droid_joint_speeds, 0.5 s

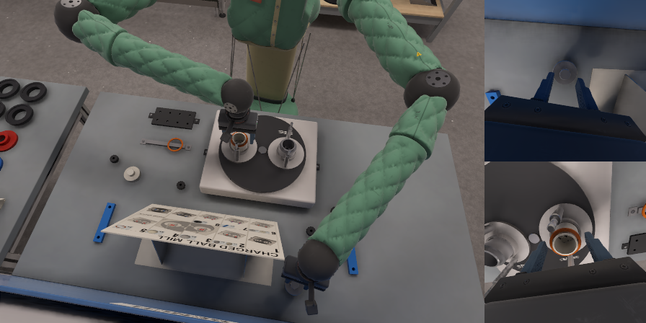R joints 97 25 -97 109 -86 83 -105, 678 56 130, 0 2 -100, 14 -99 -2, 72. L joints 95 34 -109 63 96 -69 26, 1040 335 58, 17 0 -99, -3 -100 0, 42. Torso joints 586. Base. Camera 1129 196 903, -43 -12 -89, -28 96 0

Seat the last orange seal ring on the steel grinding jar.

[0.06, 0.10, 0.05, 0.04, 0.07, 0.06, 0.17, 0.34, 0.00, 0.00, 0.00, 0.00, 0.00, 0.00, 0.00, 0.61, 0.000, 0.000, 0.000, 0.000]
